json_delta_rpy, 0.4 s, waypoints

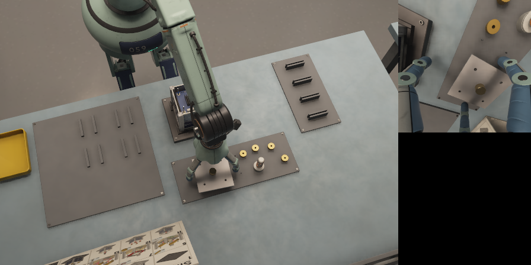R 548 86 29, 0 -1 -100, 100 -9 0, 134, tips 0 -75 146, 65 38 147, -65 38 146. Base. Camera 934 -64 1136, -39 12 -91, 29 96 0

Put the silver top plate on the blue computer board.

{"arm": {"rotation": {"roll": 0.0, "pitch": -0.1, "yaw": 0.0}, "grip": 0.81, "thumb": {"thumb_x": 0.0, "thumb_y": 13.0, "thumb_z": 0.0}, "index": {"index_x": -10.0, "index_y": -6.0, "index_z": 0.0}, "middle": {"middle_x": 11.0, "middle_y": -6.0, "middle_z": 0.0}}, "base": {"forward": -0.1, "left": 0.1, "turn_left": 0.0}}
